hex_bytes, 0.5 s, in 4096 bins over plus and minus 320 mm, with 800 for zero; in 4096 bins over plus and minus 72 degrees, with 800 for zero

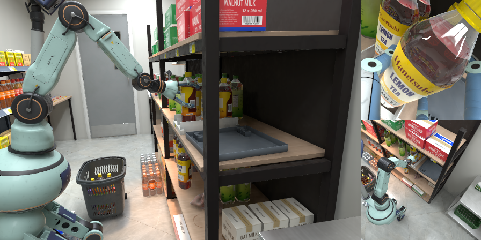R 41 150 1137, 84 31 45, 48 0 -88, 91, tips 0 -46 154, 44 36 152, -47 33 152. Base. Camera 1204, -1 24 97, 100 4 0

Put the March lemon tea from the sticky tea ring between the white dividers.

76882F8C983E7F97E7778800800800800800800800800800800800800
